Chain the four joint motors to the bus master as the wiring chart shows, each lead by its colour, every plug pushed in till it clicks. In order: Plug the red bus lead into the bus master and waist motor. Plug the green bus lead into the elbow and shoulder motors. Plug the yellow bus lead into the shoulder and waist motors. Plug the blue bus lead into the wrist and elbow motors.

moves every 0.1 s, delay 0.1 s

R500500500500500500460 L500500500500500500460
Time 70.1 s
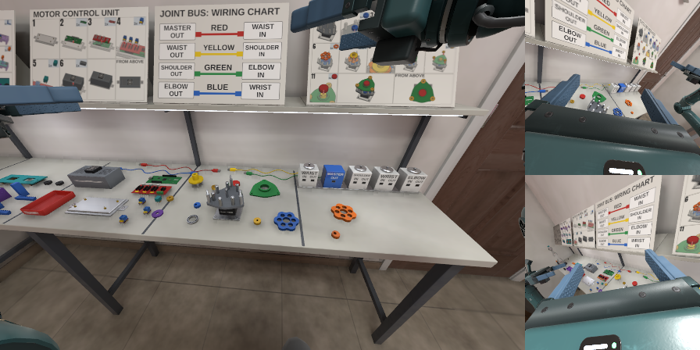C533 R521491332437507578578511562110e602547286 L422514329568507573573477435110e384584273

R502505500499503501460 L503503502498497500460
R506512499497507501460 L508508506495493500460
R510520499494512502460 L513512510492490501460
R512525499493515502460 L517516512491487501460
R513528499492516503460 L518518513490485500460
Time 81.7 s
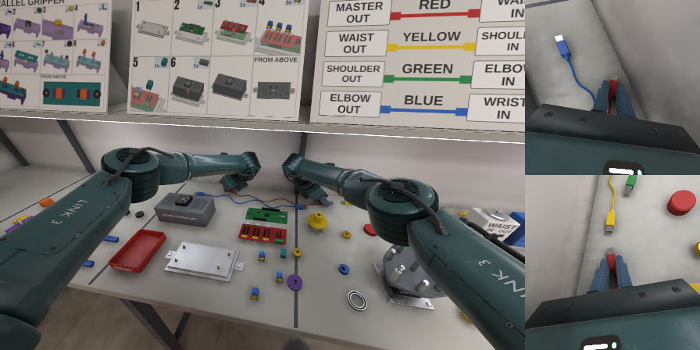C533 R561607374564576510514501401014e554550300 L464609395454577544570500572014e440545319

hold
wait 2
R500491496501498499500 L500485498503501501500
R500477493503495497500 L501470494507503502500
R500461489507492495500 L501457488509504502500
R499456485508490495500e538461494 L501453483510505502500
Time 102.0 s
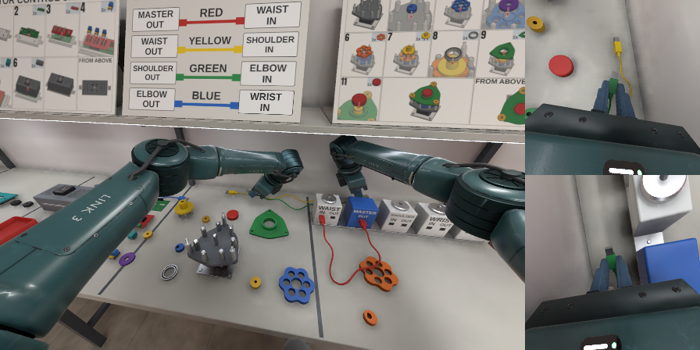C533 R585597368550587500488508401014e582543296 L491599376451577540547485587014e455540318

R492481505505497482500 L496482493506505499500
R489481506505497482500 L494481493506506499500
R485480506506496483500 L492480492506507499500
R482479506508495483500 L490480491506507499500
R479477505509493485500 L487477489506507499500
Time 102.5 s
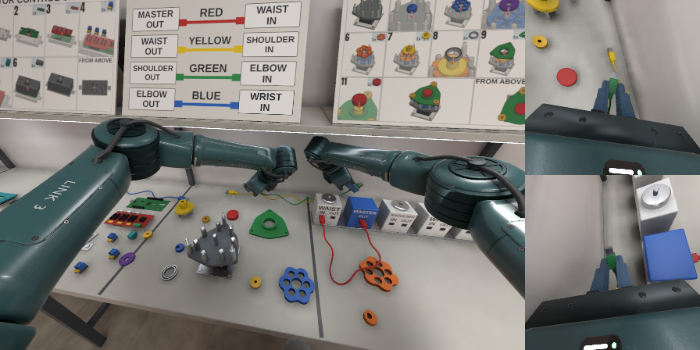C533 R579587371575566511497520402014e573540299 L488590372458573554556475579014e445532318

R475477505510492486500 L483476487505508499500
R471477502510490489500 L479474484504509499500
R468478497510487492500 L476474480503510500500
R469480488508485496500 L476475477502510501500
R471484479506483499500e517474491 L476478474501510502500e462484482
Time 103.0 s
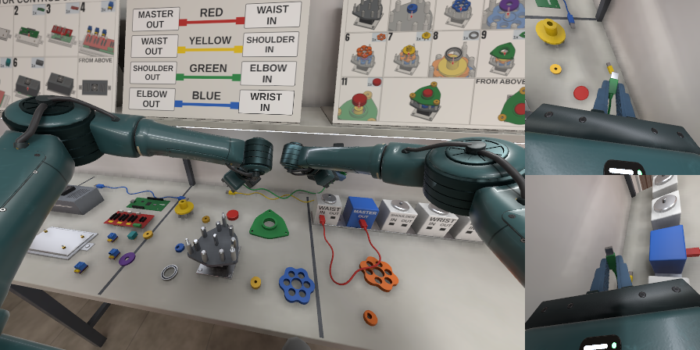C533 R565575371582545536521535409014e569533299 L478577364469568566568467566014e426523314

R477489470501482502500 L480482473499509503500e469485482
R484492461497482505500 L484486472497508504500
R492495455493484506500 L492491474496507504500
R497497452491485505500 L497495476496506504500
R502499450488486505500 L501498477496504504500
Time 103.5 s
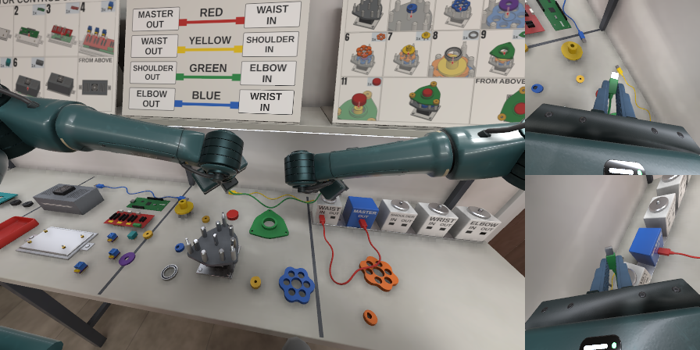C533 R555570353564550558546535418014e583521292 L470569350476569568579473555014e411516306

R506499450487487504500e536489476 L505500478496504504500
R508498452486489504500e534490475 L508501480497504504500
R508498457487490503500e530493476 L508502484498503503500
R508498465489492502500 L508503487498502503500
R507499474491494501500 L507503490498501502500
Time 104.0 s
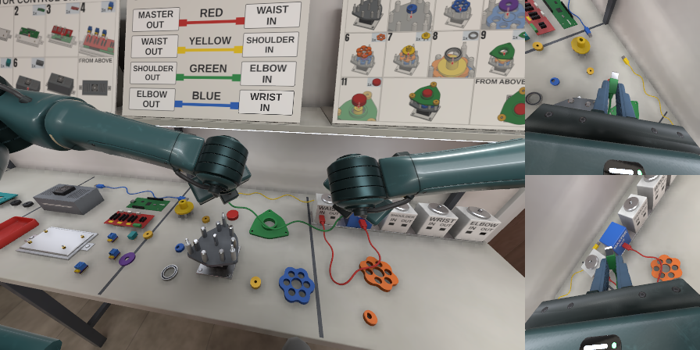C533 R558570329548566558562522424014e601516280 L473569340476571567584481551014e413514306

R504499486494497501500
R501500495 L501501498
hold
hold
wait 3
B500499500
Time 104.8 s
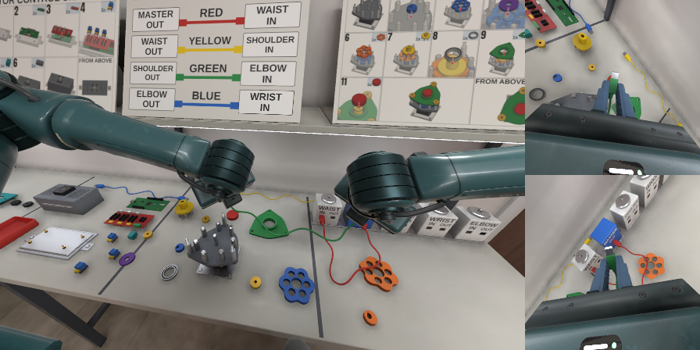C533 R559570323545571555564517425014e606516275 L474570338475571566584483551014e415514307

B501496500
B501491500
B502485500
B503479501
B503474501
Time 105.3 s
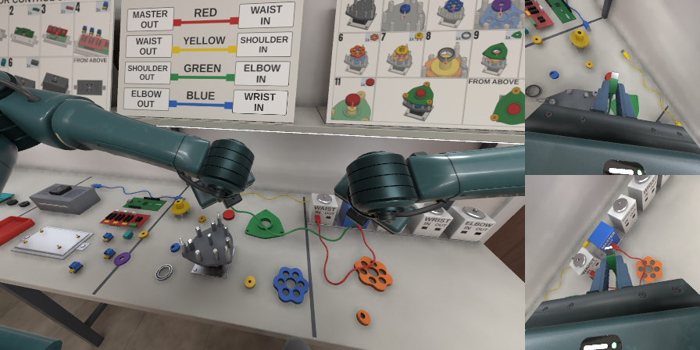C533 R559570323545571555564517425014e605516275 L474570338475571566584483551014e414514307

B504470501
B504468500
B505465501
B505463501
B505462501
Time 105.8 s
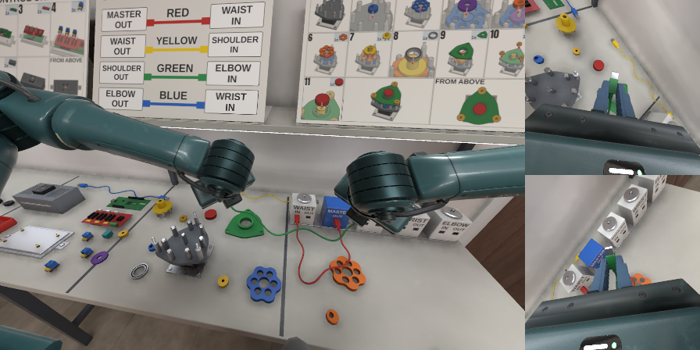C533 R559570323545571555564517425014e604516275 L474570338475571566584483551014e413514307

B505462501
B505464501
B504465501
B504468500
B504471500
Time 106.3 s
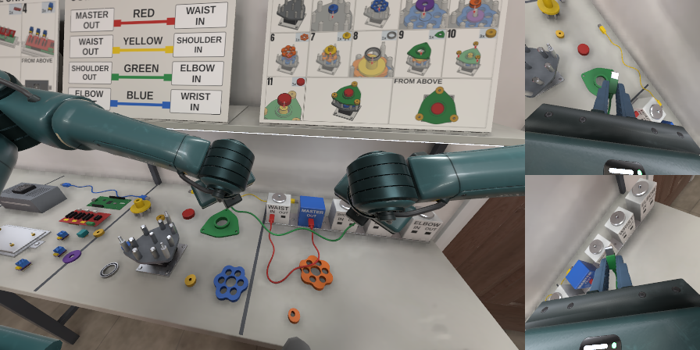C533 R559570323545571555564517425014e604516275 L474570338475571566584483551014e414514307

B503476500
B503480501
B502485501
B501490500
hold
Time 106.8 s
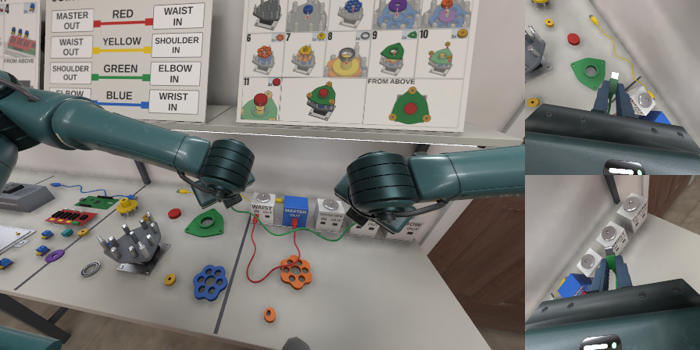C533 R559570323545571555564517425014e605516275 L474570338475571566584483551014e415514307

hold
hold
hold
hold
hold
hold
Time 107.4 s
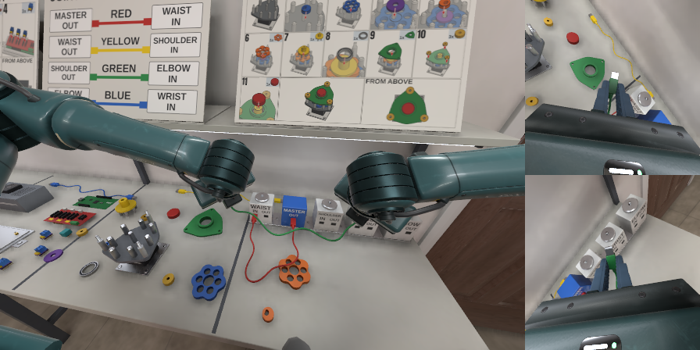C533 R559570323545571555564517425014e606516275 L474570338475571566584483551014e415514307

hold
R508501498497497501500 L516499498499503501500
R517503497494493502500 L532499496498507501500
R526504495491490502500 L547498495498510502500
R528506495490488502500 L553498494498512502500
R529507495489487503500 L556499494497513502500e546495507
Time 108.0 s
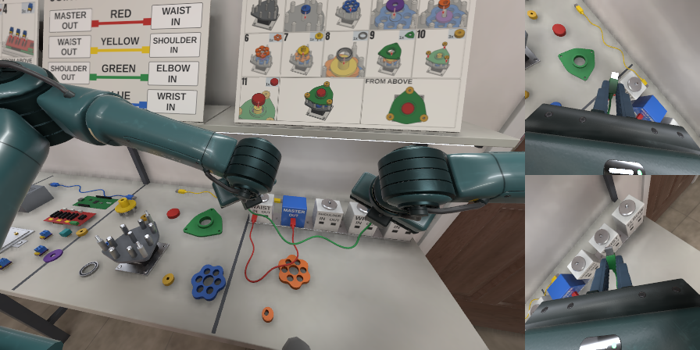C533 R567571322537577552572512431014e614518268 L488569336480572566590486542014e425513309

R529510495488487503500 L557501494497513503500e546496504
R527512496488487503500 L556502494497513503500
R526515497488487503500 L557505493497514502500
R525518497487487503500 L555508494497514502500
R523522497487487503500 L552512494497513502500
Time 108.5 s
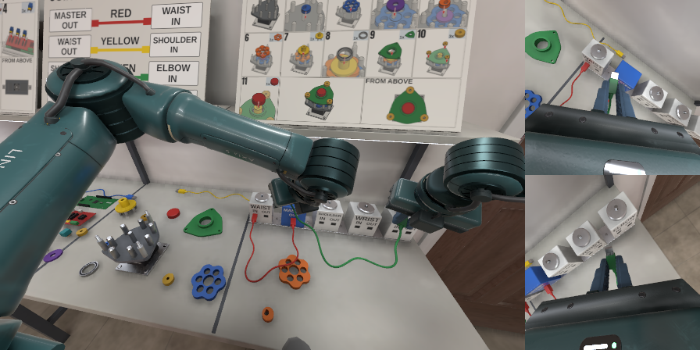C533 R581577320520589541586504448014e627527251 L518570333492575565598492520014e449512312

R520525499487487504500 L548517495497513502500
R517526500486487504500 L545522495497513502500
R513527501486487503500e500504503 L540530496497513502500
R511527502486488503500 L534535497498512502500
R508524505486489503500 L527539498498511501500
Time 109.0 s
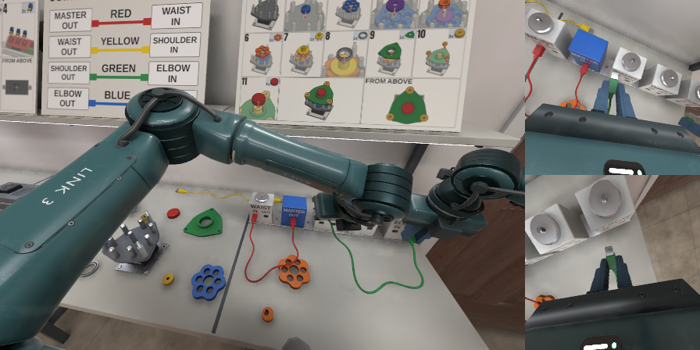C533 R590591319507598521595500469014e630533246 L542582330503579561600498498014e468520311

R506521505487490503500 L521540499498510501500
R503516505490492503500 L514536500498508501500e511518500
R502510505493494502500 L508527500499506501500
R501505503496497501500 L504515499
hold
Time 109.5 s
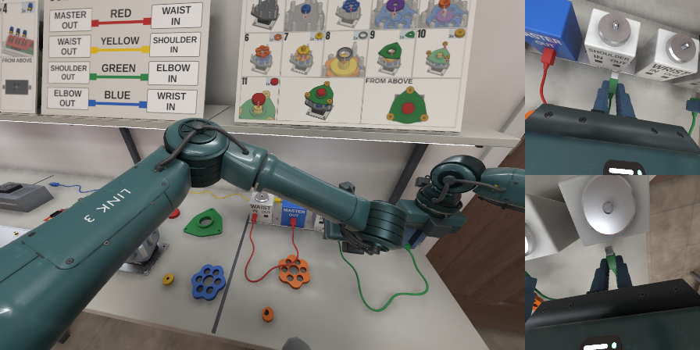C533 R593599322500600503599500483014e627534254 L550599329510581558599500484014e475530311

hold
hold
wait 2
L499499501
hold
hold
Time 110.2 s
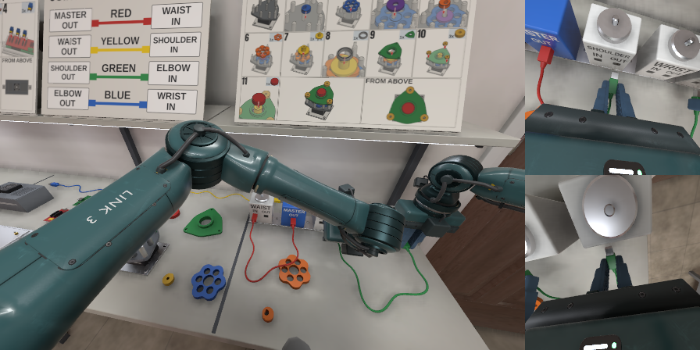C533 R593600322500600502599500483014e627535255 L550600329510581558599500484014e476531311

hold
R500499505 L501500504
R501499510499500500500 L501501508499500500500
R501499511 L501501509
R501500509 L501500509
R501500508 L502500508
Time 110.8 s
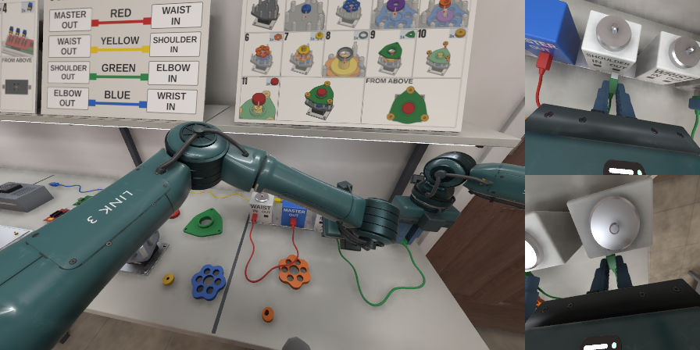C533 R593599325500600501599500483014e625534257 L550600332510581558599500484014e475531311

R501500508 L502500508
L501500506
R502498506
L500500503501500500500
hold
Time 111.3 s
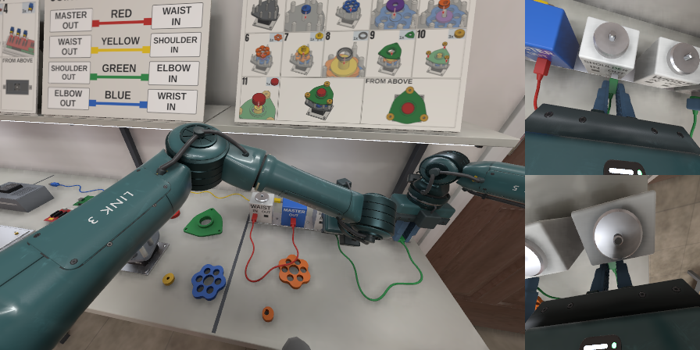C532 R593600327500600500599500484014e624535260 L551600335510582557599500483014e475532312

R502498505 L500500504
R502498508 L501500507
R503498512 L501500510
R503498515 L501500511
R504498517 L502500514
R504498516
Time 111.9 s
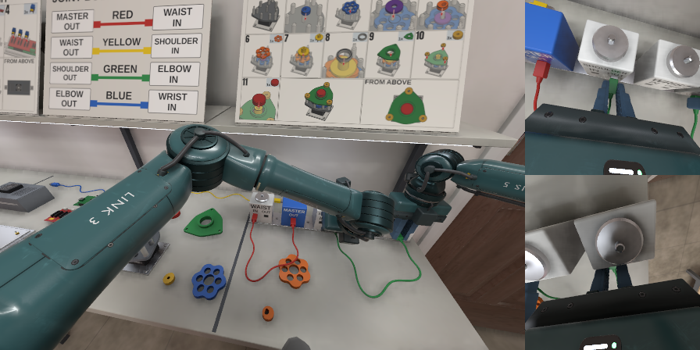C532 R594600330500600498599500484014e623535263 L551600336509582556599500483014e476533312

R503498512
L501500509
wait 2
R502498507 L501500505
R501498502504500499510 L500500502502500499510
R501498501504500499508 L500500501502500499508
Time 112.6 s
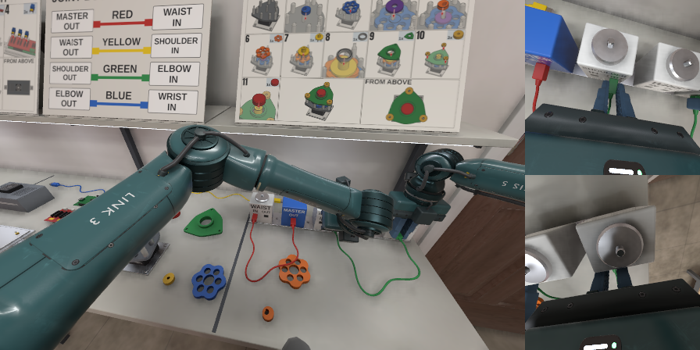C532 R594600330500600499599500484014e623535263 L551600337509582557599500484014e475533312

L500501501501500500500
hold
R500499499501500500500 L500499499
R500496495508500499500 L499492497
R498492491514501497500 L497484496
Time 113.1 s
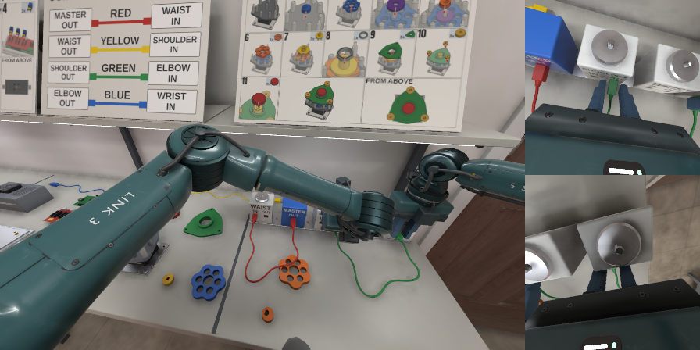C533 R594599329501600503599500484022e624535260 L551600337509581558599500484022e475532311

R495487492515505497500e511496476 L487477496501495499500
R492483496512510497516e505492486 L476473497502490499516
R490482498511513496500 L467473498502487499500
R488482498510514496500 L462475498502486499500
R486483499510515496500 L460478500502484498500
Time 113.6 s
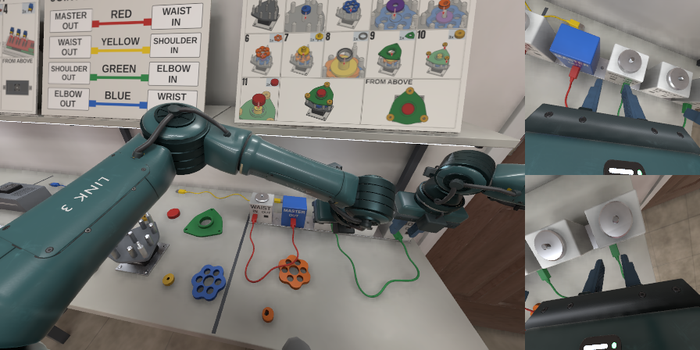C533 R590592326510596525595498469035e628533251 L541587335503579561600499497038e469525312

R485483500510516496500 L459482502503483498500
R485485501510517496500 L459486503503483498500e477486500
R484487501509517497500 L459489504503483499500
R483488501508517497500 L458491505502483499500
R483489501508517497500e484487522 L458493505502483499500
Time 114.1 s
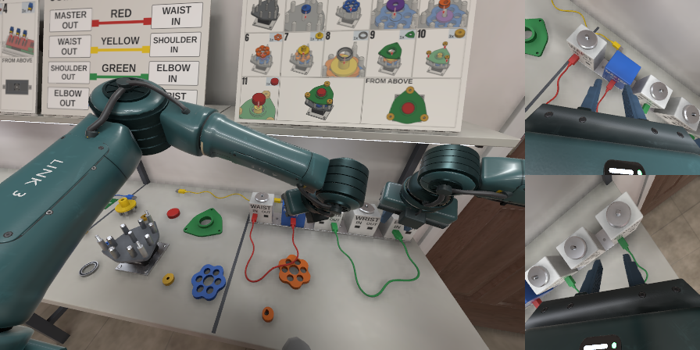C533 R582584327525590536582500443038e625528256 L520579336487576563596494526038e457517313

R482490501508517497500e482485523 L458494505503483498500
R482491501509517497500 L458495506503483498500
R482491501508517497500 L459496507503483498500
R482492502508517497500 L458497507502483499500
R482492502508517497500 L458497506502483499500
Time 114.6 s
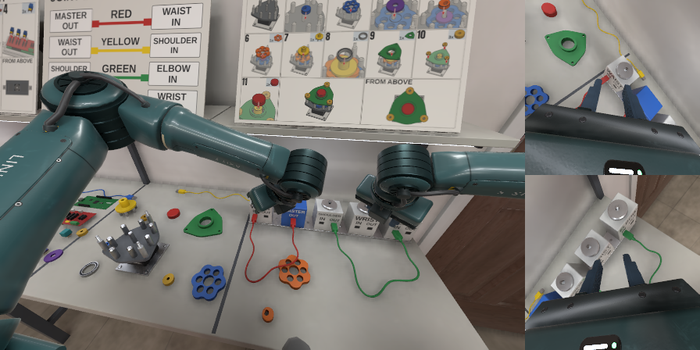C533 R573579327542582539561506421038e616522268 L498577339471574560584489554038e443516313

R481492501508517497500 L458496506503483499500e476491494
R482493501507516497500 L462496506503484498500e480485490
R484494501506515497500e470487518 L465497506503485499500e481488492
R487495501505512498500e474486513 L471498505502488499500
R490496500504509498500e480487508 L478498503501491499500
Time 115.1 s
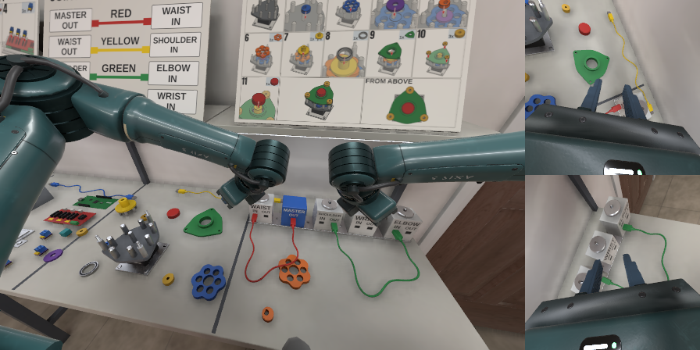C533 R564575328557574535537515408038e601517280 L477575342457573554565484574038e431512310

R495498500502505499500 L488499501
hold
hold
hold
hold
hold
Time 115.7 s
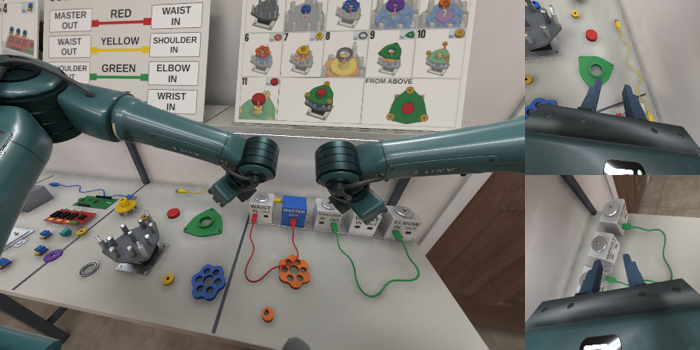C533 R562574328560573533531517407038e596514282 L473574343455573551560483578038e427512310

hold
L501501500
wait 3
B500502500
B499505500
R500500500 B499511500
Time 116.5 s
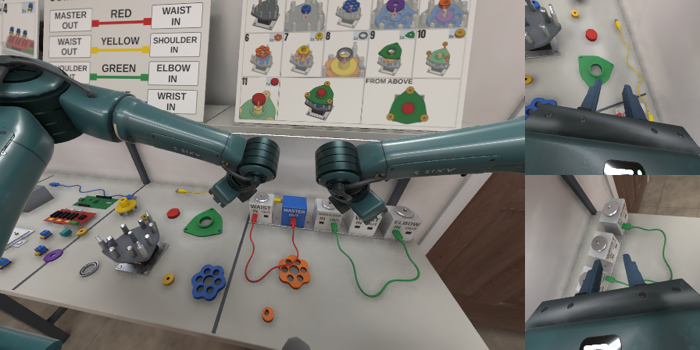C533 R562574328560573533531517407038e596514282 L473575343454573551560483578038e427512310

B498516500
B497522500
B497526500
B496531500
B496533500
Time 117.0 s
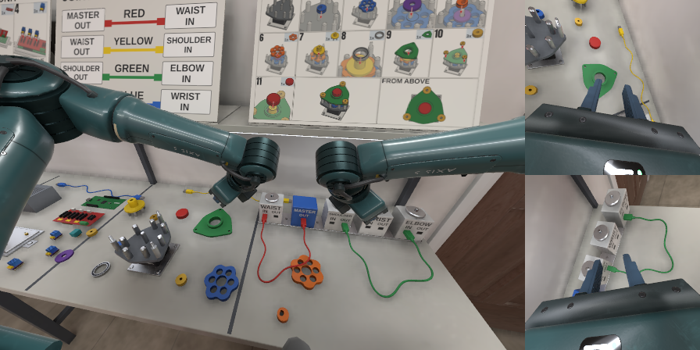C533 R562574328560573533531517407038e596514282 L473575343454573551561483578038e427512310

B496536500
B496537499
B495538499
B495537500
B496536500
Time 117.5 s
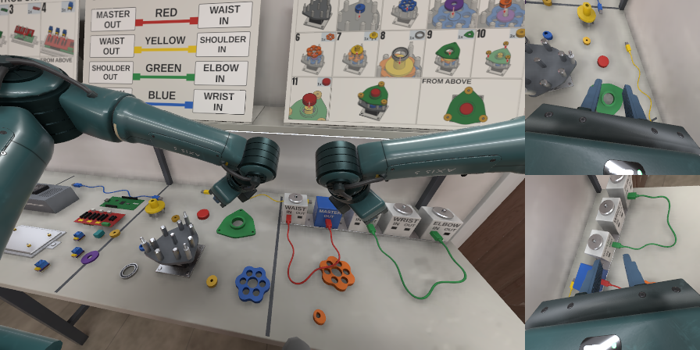C533 R562574328560573533531517407038e596514282 L473575343455573551560483578038e428512310

B496533500
B496531500
B497527500
B498523500
B498517500
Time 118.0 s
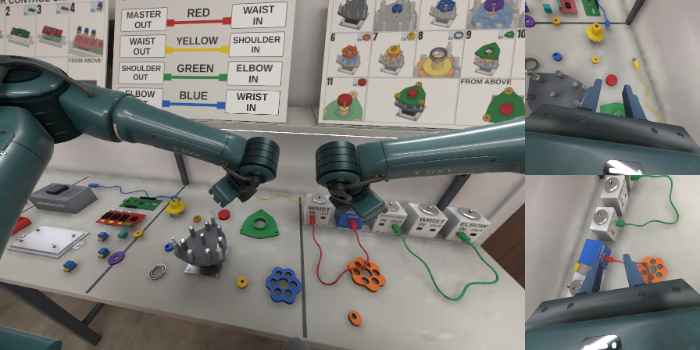C532 R562574328560573533531517407038e596514282 L473575343455573551560483578038e428512310

B498512500
hold
hold
hold
hold
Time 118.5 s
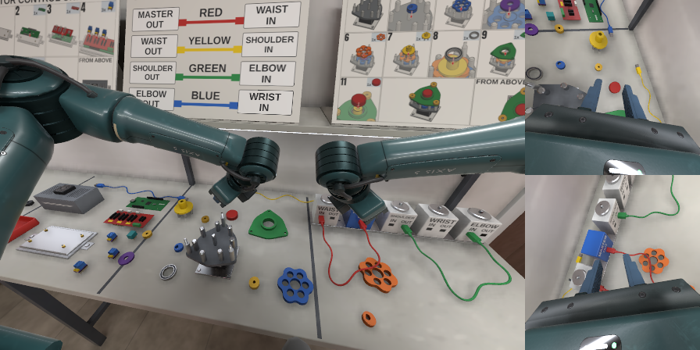C533 R562574328560573533531517407038e596514282 L473575343455573551561483578038e428512310

hold
R489504510502501500518e485494506 L491502503501502500503
R478509521504502501500e471493513 L482505506503503499500
R468511531505502501500 L475507510504504498500
R464512536506503502500 L474507512505504499500
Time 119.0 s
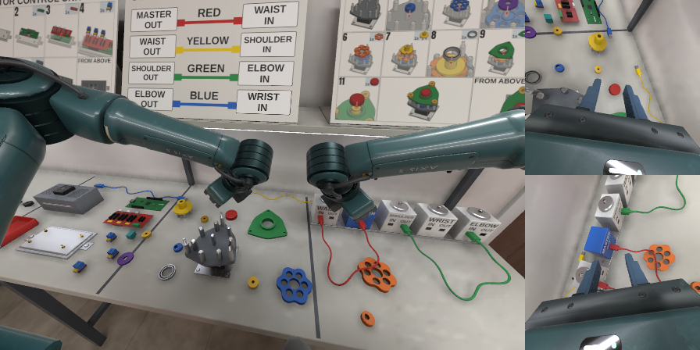C533 R558575332560572535530520407049e590512285 L470576344456572554562481576041e423512309

R463512538506503502500 L475506514505504500500
R464511540506503501500 L477506516505504500500
R465511543506504501500 L481506519504503500500
R469511544506505501500 L485507521503503500500
R476511545505506501500 L490507526503502501500
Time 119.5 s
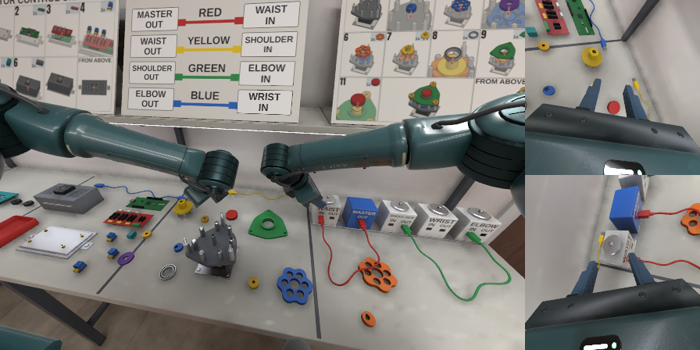C533 R540581353561570538524530407056e568521296 L458579352461568562567474570041e411516305

R483511545504507501500 L495507530502500502500e506504505
R500514542501508504500 L504509537499498503500e521504512
R517517536498510508500 L512511543497496503500e533507518
R532518524496509512500 L517513540495494503500
R537518511494507514500 L518514533494494503500
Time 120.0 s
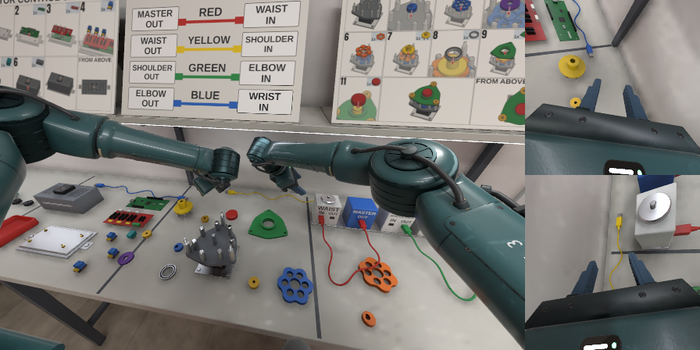C533 R535587374562572531508534406056e548536299 L457584369457566562567477571041e416519309

R537516501493505516500 L517515526493494502500
R532515496492504517500 L515515521493494501500
R525513494492503517500 L512515516494495500500
R521512493492503517500 L510515513494495500500
R517512492492502518500 L508515510494496500500
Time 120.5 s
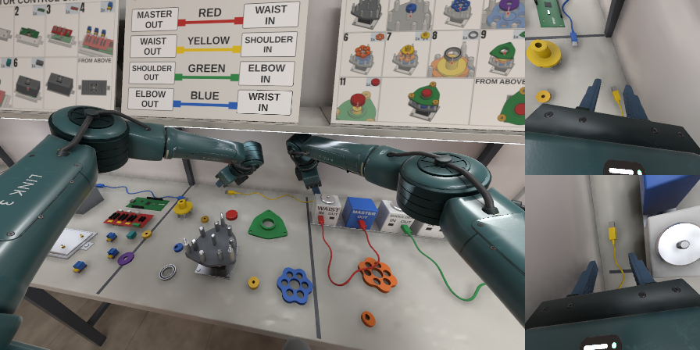C533 R552595375541590516491521403056e564539300 L465591383449571548559488580041e435528317

R514512492493502518500 L507515509494496500500
R510511493493502517500 L506514508494496500500
R507510494494501516500 L505513507495496500500
R505508495495501513500 L503511505496497500500
R503506496496501510500 L502509503497498500500
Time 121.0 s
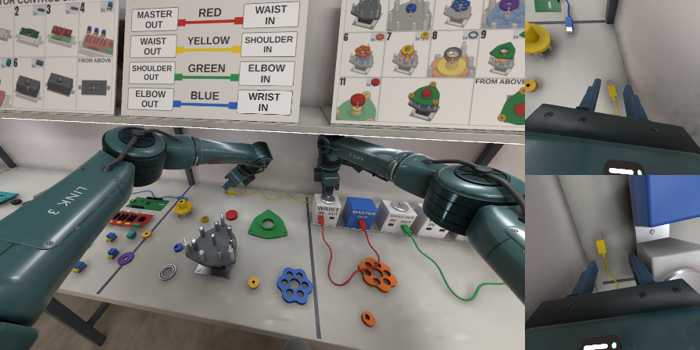C533 R559602372511599503484505401056e575543298 L468599388445575536552497585041e446536319

R500503498498500506500 L501505501498499499500
R500501499
R500500500500500500500 L500500500500500500500
hold
hold
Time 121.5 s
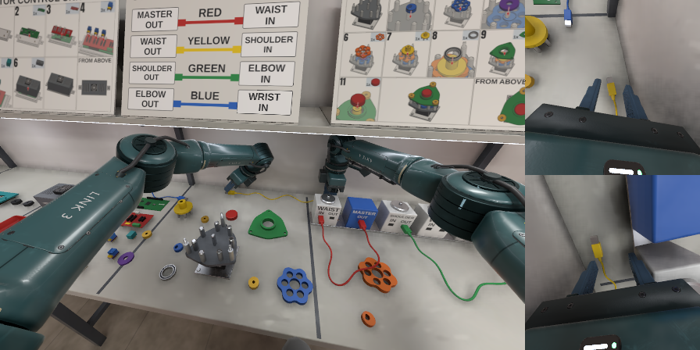C533 R559603371502600500484500401056e577545298 L469601388445577533551500586041e449539319

R508504501500500500505 L499505502500500500495
R515507503499500500500 L498511503
R514510503 L499514502
R505509502 L500514501500501501500
R501507501 L500511500
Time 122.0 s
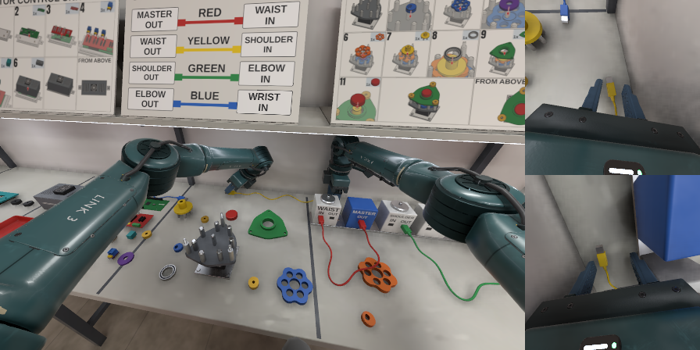C533 R564606371502600499483499401061e576547298 L468605389445577532551500586036e450541319

R500505500 L500509500
R501504499 L500505500
L500502500
hold
R500500500500500500460
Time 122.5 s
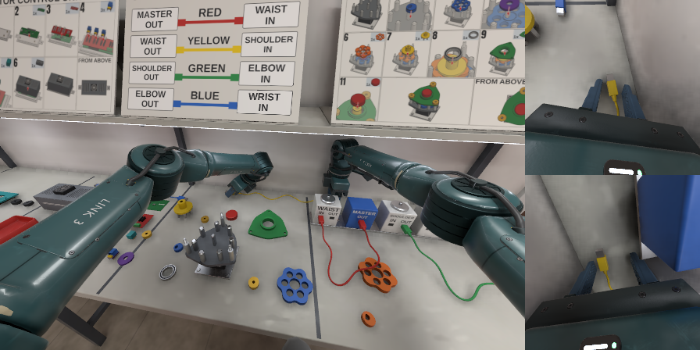C533 R564608372502600499484499401061e576548298 L468609389444576533551501586036e451543319

R500500500500500500460
R500500500500500500460
R500500500500500500460
R500500500500500500462
hold
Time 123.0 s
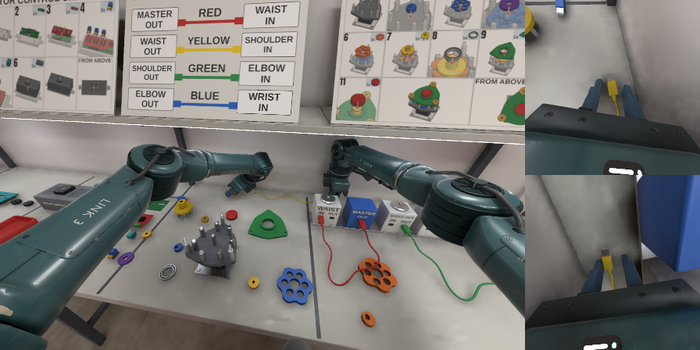C533 R564608372502600499484499401029e576548298 L468609389444576533551501586036e450543319

hold
hold
L500500500500500500464
hold
hold
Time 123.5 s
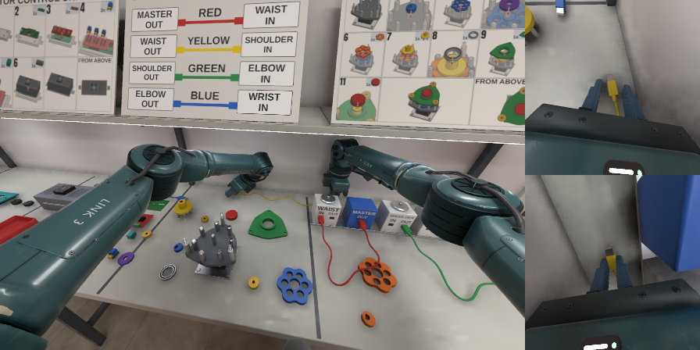C533 R564608372502600499484499401014e576548298 L468609389444576533551501586033e450543319

hold
hold
hold
hold
hold
R500495503505499502500 L501490499502502500500
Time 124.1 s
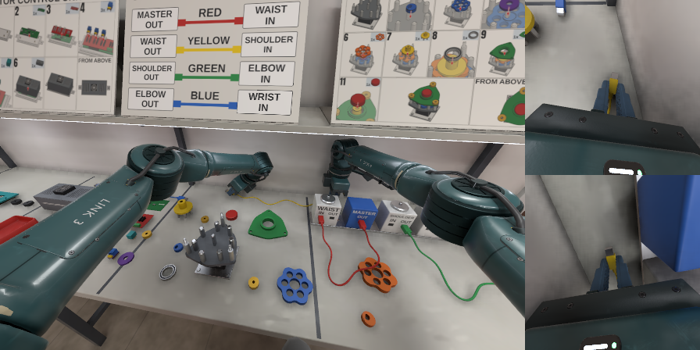C533 R564608372502600499484499401014e576548298 L468609389444576533551500586014e450543319

R500489506510497505500 L502480497504504501500
R501483507514496507500 L502472495506505502500
R501482508515496508500 L504472493506506502500
R501482508517495509500 L505471492506507502500
R501482507517494509500 L507472491506507502500
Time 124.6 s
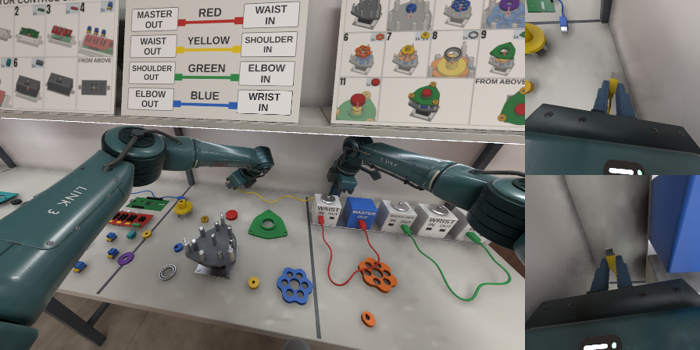C533 R564602375492598519489518402014e590545293 L470597387446572544559494581014e445535319

R502482506517494508500 L508474490506507502500e492477495
R501482505517494507500 L510477489506508502500
R502483503518493506500 L512480488505508501500
R503483502518492505500 L515481487505508501500
R503483500517492505500 L517483485505508502500
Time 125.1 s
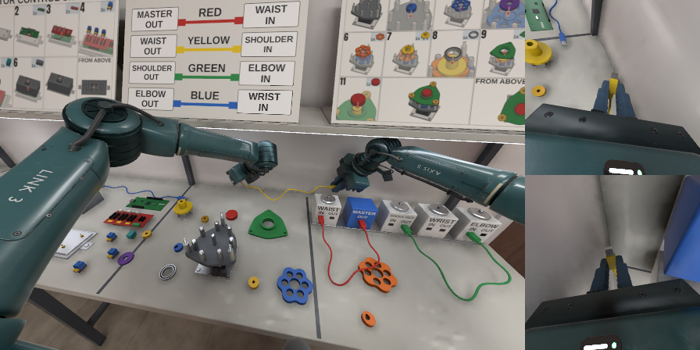C533 R565593377476585547496547412014e606545283 L475585381451565559570488571014e440524316

R503482498517492504500 L520485483505509502500
R505482494517491503500 L523488481504510501500
R506482489517489501500 L527488479503511501500
R508482484516488499500 L532491476502511502500
R508483479514488498500 L536493474502512502500e517489496
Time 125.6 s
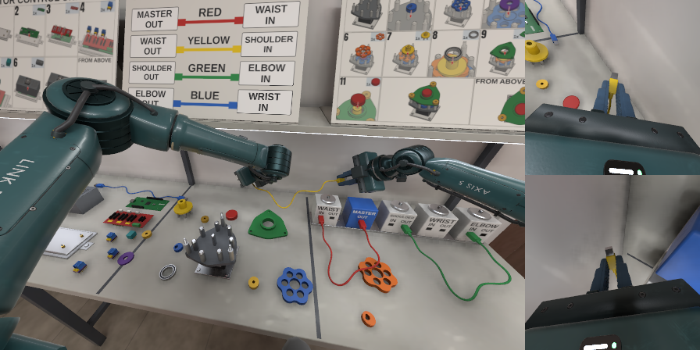C533 R567583374463567565508572431014e618548271 L487578371462559571581485556014e441518314

R511485473513487496500 L540495472501513501500
R512487468511486493500 L543497470499513501500
R514490463508485490500 L546498470497513501500
R515493461504486488500 L546499470496514502500
R516497460501486486500 L544500473495513502500
